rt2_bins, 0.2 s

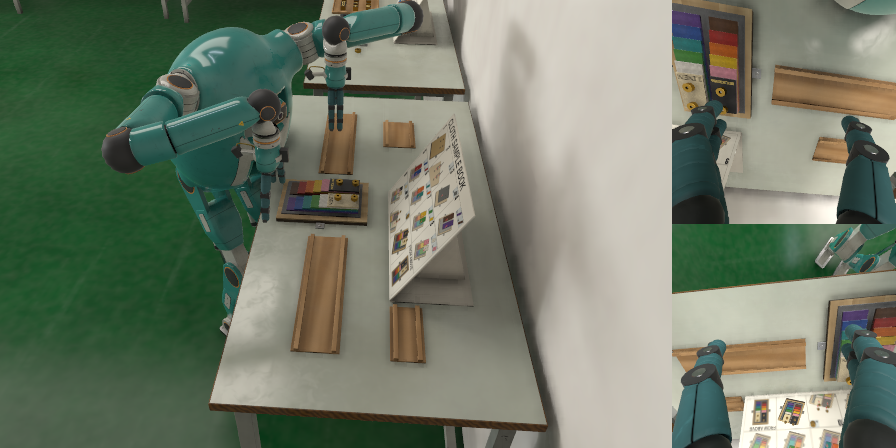R 427 -251 1017, 0 1 -100, -57 82 0, 126, tips 0 -75 146, 12 74 146, -12 74 146. L 304 117 1043, 0 0 -100, -67 74 0, 126, tips 0 75 146, 12 -74 146, -12 -74 147. Base. Camera 1231 -956 1813, -50 58 -64, 75 66 1

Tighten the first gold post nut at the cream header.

1 128 128 128 128 128 128 0 128 128 128 128 128 128 128 128 128 128 128 128 128 128 128 0 128 128 128 128 128 128 128 128 128 128 128 128
